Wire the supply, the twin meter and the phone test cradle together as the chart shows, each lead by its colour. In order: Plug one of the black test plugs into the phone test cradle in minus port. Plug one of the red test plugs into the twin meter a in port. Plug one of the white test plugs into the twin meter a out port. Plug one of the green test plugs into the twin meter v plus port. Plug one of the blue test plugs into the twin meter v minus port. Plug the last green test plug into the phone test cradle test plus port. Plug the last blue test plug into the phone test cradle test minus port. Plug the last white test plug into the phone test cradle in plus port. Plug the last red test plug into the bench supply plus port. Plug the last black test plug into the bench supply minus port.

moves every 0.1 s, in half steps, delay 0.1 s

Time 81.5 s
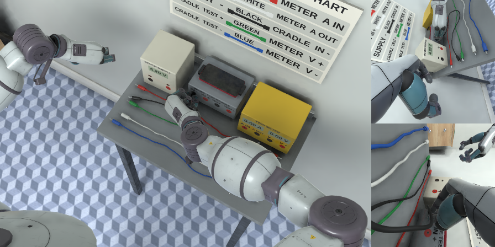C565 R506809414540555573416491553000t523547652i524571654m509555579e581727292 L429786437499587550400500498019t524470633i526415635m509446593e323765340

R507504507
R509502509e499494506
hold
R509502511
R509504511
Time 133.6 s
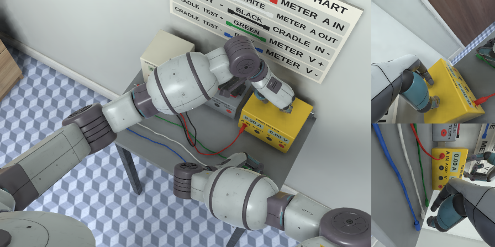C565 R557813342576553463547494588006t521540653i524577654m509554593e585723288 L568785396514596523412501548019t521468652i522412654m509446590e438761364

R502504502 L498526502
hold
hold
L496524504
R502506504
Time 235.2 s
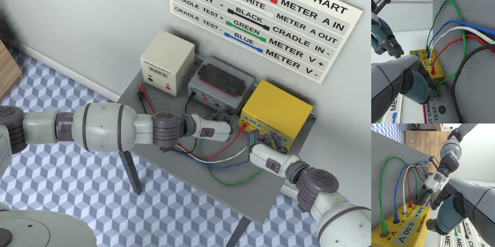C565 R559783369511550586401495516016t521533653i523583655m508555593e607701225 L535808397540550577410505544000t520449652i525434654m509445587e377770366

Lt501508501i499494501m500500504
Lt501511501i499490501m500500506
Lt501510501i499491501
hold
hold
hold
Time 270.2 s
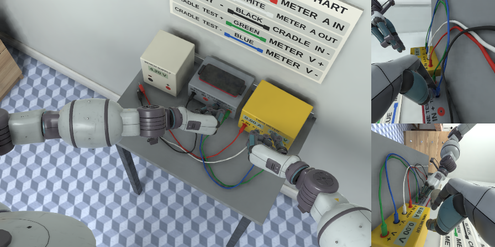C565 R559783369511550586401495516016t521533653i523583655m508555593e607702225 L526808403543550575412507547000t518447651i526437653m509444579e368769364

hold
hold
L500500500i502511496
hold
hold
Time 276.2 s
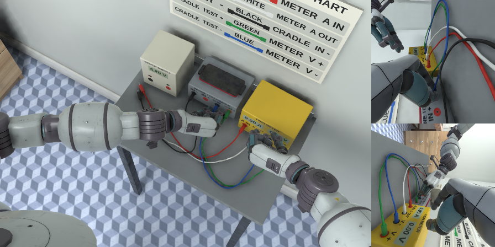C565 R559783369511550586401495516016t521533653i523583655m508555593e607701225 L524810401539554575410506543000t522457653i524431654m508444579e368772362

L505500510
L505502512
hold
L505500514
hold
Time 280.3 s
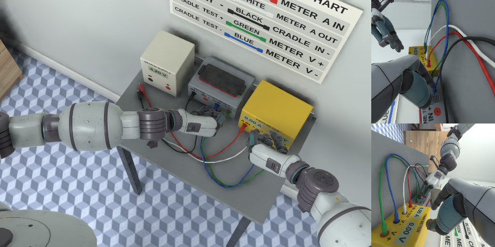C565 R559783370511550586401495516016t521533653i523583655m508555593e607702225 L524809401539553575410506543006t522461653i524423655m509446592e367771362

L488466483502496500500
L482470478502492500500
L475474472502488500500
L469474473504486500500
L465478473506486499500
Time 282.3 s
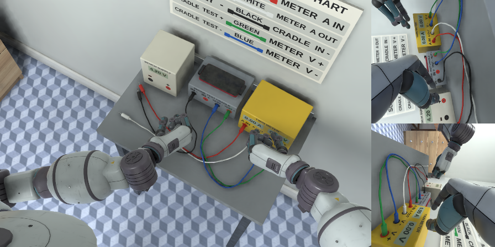C565 R559783369511550586401495516016t521533653i523583655m508555593e607701225 L488798389477550583405505470005t522460653i524423655m509446592e366797326

L467504507500470500500
L467506507500470500500
L467508509502470500500
L467510509502472502500e519512484
L469512509502474500500
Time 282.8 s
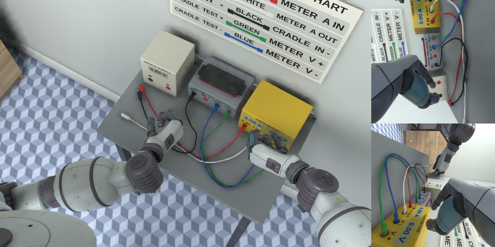C565 R559783369511550586401495516016t521533653i523583655m508555593e607701225 L478800390456550575416507446005t522460653i524423655m509446592e371801320

L469516511502474500500
L469518511502476500500
L473518511500478500500
L473518511500478500500
L475516511502478500500
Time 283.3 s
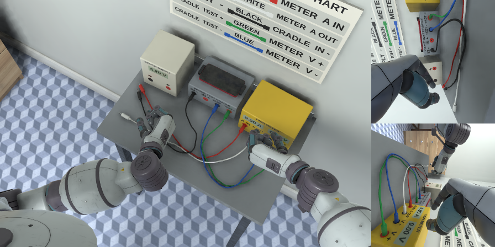C565 R559783369511550586401495516016t521533653i523583655m508555593e607701225 L469804393441550564430507429005t522460653i524423655m509446592e375804316

L477518512502480500500
L477516512500482500500e510502499
L477516512500482500500
L479516512502484500500
L479516512502484500500
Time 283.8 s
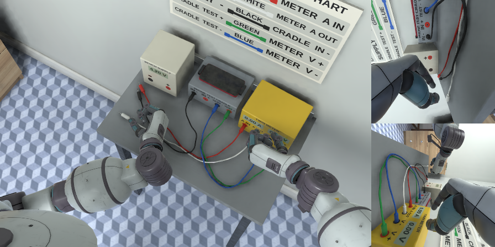C565 R559783370511550586401495516016t521533653i523583655m508555593e607701225 L462808395431550553443509418005t522460653i524423655m509446592e378805314

L483512510500488500500
L492506505500494500500
hold
hold
hold
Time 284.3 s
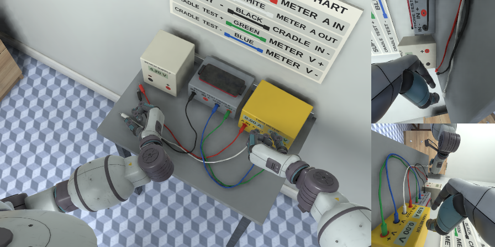C565 R559783369511550586401495516016t521533653i523583655m508555593e607702225 L459811397428550548449509414005t522460653i524423655m509446592e379805313

L500500502i500501500
L496504504
L494506505
L492508505500498500500
L492508505
L492508505
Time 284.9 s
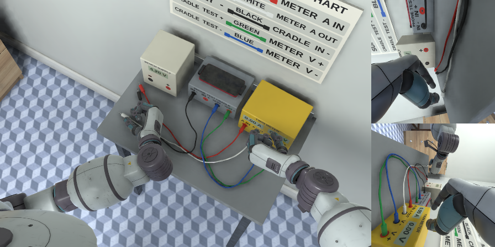C565 R559783369511550586401495516016t521533653i523583655m508555593e607702225 L458812398427550547450509414005t522460653i524424655m509446592e378805313

L494506505
L492506505
L492508505
L492508505
L496506502
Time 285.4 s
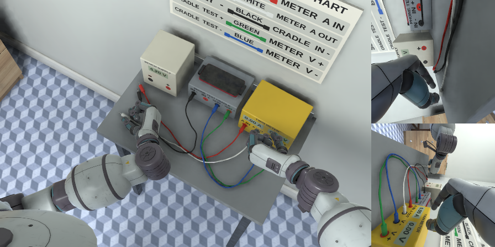C565 R559783369511550586401495516016t521533653i523583655m508555593e607702225 L456814399427550547450509414005t522460653i524424655m509446592e376805313

L498506502
L498508500
L498508500
L498508500
L500506500
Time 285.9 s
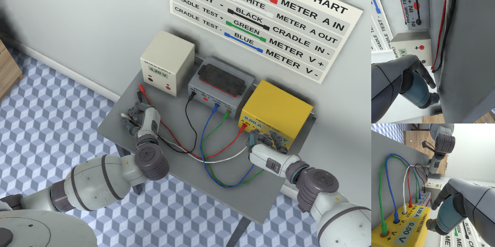C565 R559783369511550586401495516016t521533653i523583655m508555593e607702225 L455816399427550547450509414005t522460653i524424655m509446592e376805313

L500506500
L500506500
L498508500
L500508500
L500508500
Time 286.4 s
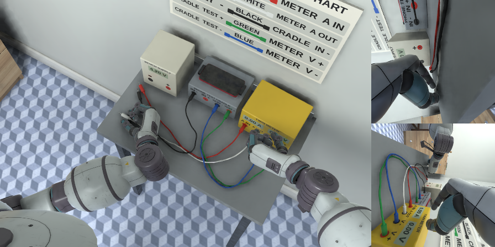C565 R559783369511550586401495516016t521533653i523583655m508555593e607702225 L455818399427550547450509414005t521460653i524424655m509446592e375805312

L502508500
L500508500
L500508500t503500500
L500500500
L500500502t504500501
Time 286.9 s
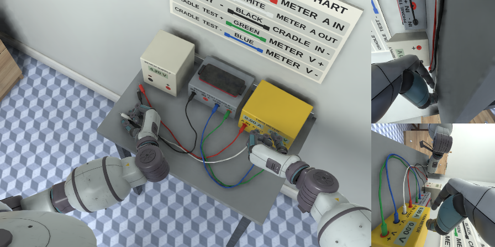C565 R559783369511550586401495516016t521533653i523583655m508555593e607702225 L455818399427549547450509414004t519460653i524424655m509446592e376805312

Lt504500501
hold
Lt504499500
Lt505499500
hold
L500506500
L500508500
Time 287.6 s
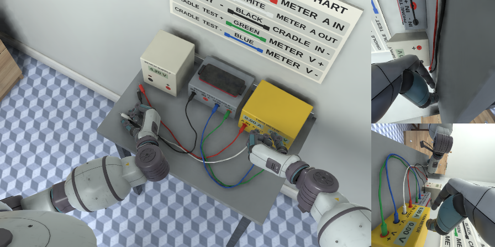C565 R559783369511550586401495516016t521533653i523583655m508555593e607702225 L455818399427549547450509414004t520460653i524424655m509446592e376805312

L500508500
L498510502t506498500
Lt503495500i500504500
Lt503494500i501505500
L498512502498500500500t503493500i501506500
Lt502494500i501507500
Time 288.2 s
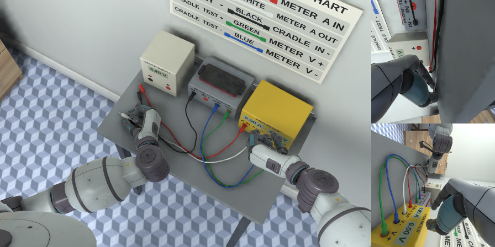C565 R559783369511550586401495516016t521533653i523583655m508555593e607702225 L456818399427549548450509414000t519456654i524425656m509446592e376805312

Lt502499500
Lt502496499i501506498
Lt503492497i502509496m500500496
Li502510496
Lt502492498i502512497m500500496
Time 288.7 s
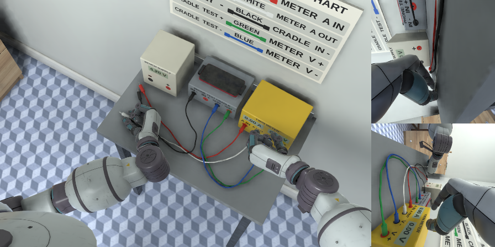C565 R559783369511550586401495516016t521533653i523583655m508555593e607702225 L456818399427549548450510414000t520453653i524426656m509446590e376805312

Lm500500496
Lm500500496
hold
L500502502500500500500m500500496
L498500502
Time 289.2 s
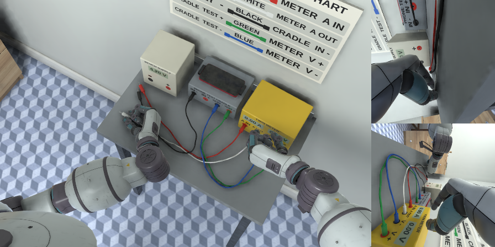C565 R559783369511550586401495516016t521533653i523583655m508555593e607702225 L456818399427549548450510414000t520453653i524427656m509446584e376805312

L496500500496500500500m500500496
L496496498
L498492498498498500500m500499498
L500490500t501494498i501508497
Lt501495499i501506498m500500502
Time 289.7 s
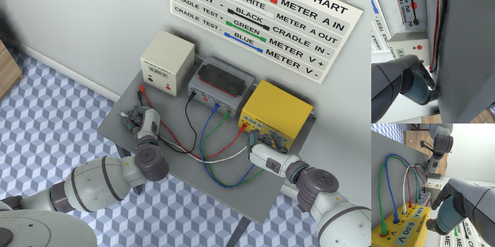C565 R559783369511550586401495516016t521533653i523583655m508555593e607701225 L455817399427550547451509414000t520454654i524428656m509445580e376805312

Lm500500504
hold
Lm500500503
Lt502492498i501507498m500500501
hold
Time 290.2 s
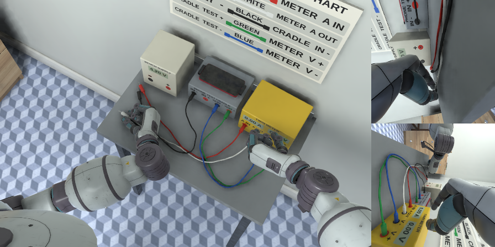C565 R559783370511550586401495516016t521533653i523583655m508555593e607701225 L455816399427550547451509413000t520455654i524428656m509445584e376805312

L501494494498502500500m500500499
L501482486498504500500i501508498m500500498
L500472480498504502500
L500472478496504502500
L502474478496504502500
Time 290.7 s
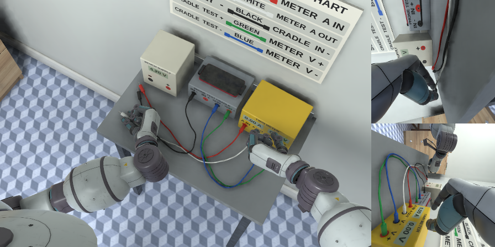C565 R559783370511550586401495516016t521533653i523583655m508555593e607701225 L455812396428550548448507415000t520455654i524428656m509445582e375805311

L504476478496504502500
L506476475498508502500
L507476471500512500500
L509476467500516500500e474494501
L510476463500518500500
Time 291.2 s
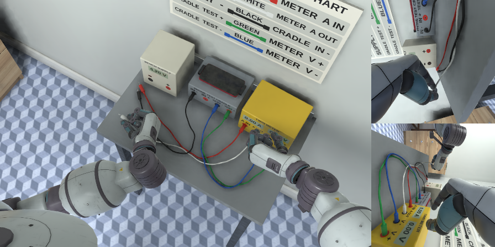C565 R559783370511550586401495516016t521533653i523583655m508555593e607701225 L457806390432550553441505419000t520455654i524428656m509445582e372805310

L514474460500520500500t501492497
L518476458500520500500m500500499
L520476462500520500500
L523482464498522500500t501491498i501509497
L525486469500524500500t501492498i501508497
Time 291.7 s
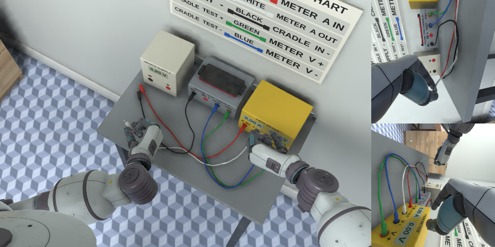C565 R559783369511550586401495516016t521533653i523583655m508555593e607701225 L462799380443550565427505432000t520454653i524428656m509445581e367804309

L526490475500526500500t502492498
L528494481500526500500t502490497i501509497m500500499e474488519
L529496485500528500500t502489497i502510497m500499498
L529494487500530500500t502488497i502511497
L529494487498530500500t502487496i502513496
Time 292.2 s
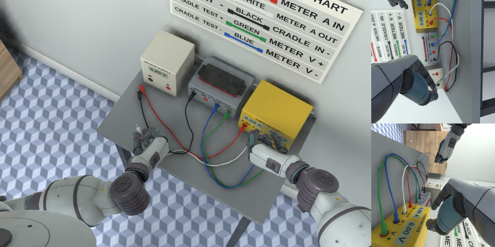C565 R559783370511550586401495516016t521533653i523583655m508555593e607701225 L471797374460550577413505452000t520454653i524428655m509444580e360801314

L529496489498530498500t502487496i502514496m500500499
L529496493500530498500i502514495
L530496497500532500500
L528498499500532500500
L528500501500532498500e466468546
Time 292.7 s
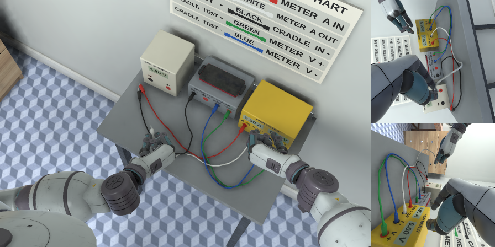C565 R559783369511550586401495516016t521533653i523583655m508555593e607701225 L480795372483550585403504478000t519454653i524429655m509444579e353795321

L529502505498532498500
L529506513498530498500
L534508523500530498500
L537514531500530500500
L538514538498530500500
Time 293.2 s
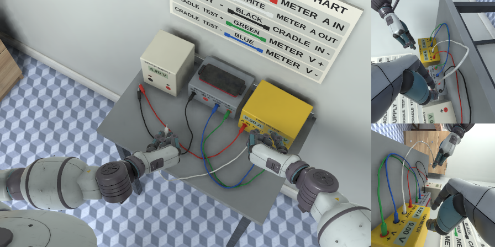C565 R559783369511550586401495516016t521533653i523583655m508555593e607702225 L489797375507550586400505505000t519454653i524429655m509444579e348787334

L536516541498528498500
L534516541498528498500
L532514539498526498500
L528512539500524500500
L526516536500522500500
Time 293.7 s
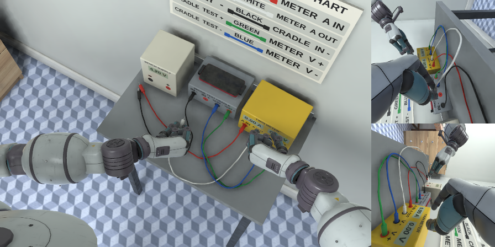C565 R559783370511550586401495516016t521533653i523583655m508555593e607702225 L499801384527550582404505529000t519454653i524429655m509444579e347776347

L526516536498518500500
L523516534498516498500
L521514534500516498500
L519514534500516500500
L519514534498514500500
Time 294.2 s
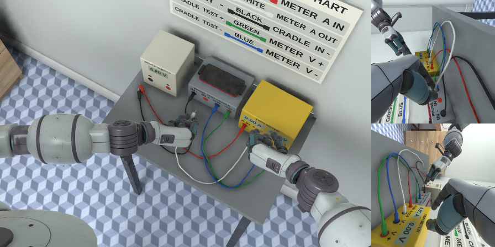C565 R559783369511550586401495516016t521533653i523583655m508555593e607702225 L506805393540550577410505543000t519454653i524429655m509444579e349768357

L517514532498510500500
L517512528498506498500t503488497i502511497
L517510526t503490497i502510497
L517510526498502498500t503493498i501507498
L512506521t502493498m500500501
